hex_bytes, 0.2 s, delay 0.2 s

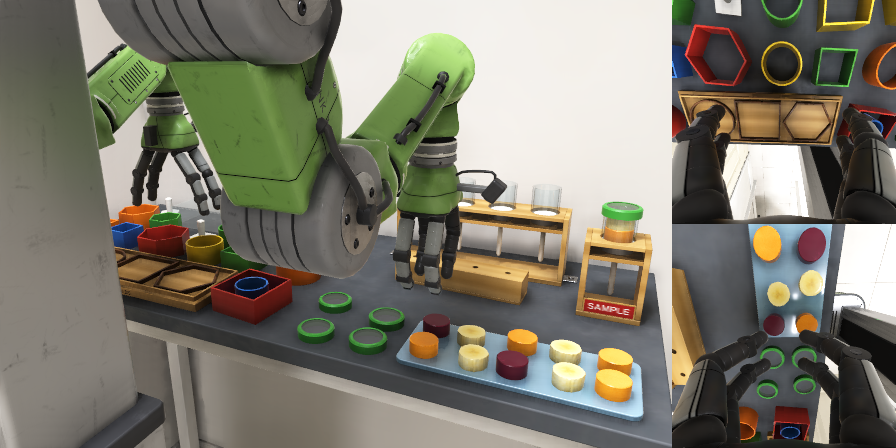R 114 287 654, 0 100 1, -44 1 -90, 34, tips 19 -25 146, 18 25 146, -18 24 146, -18 -24 146. L -282 249 907, 0 100 0, 90 0 -44, 126, tips 18 74 147, 18 -74 147, -18 -74 147, -18 74 147. Base. Camera 387, -1 31 95, 100 2 0

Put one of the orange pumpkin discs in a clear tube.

8218658ED800800800BA38008008008008008008008008008008008007FC8007FE800800800000800800800800800800800800800800800800800800800
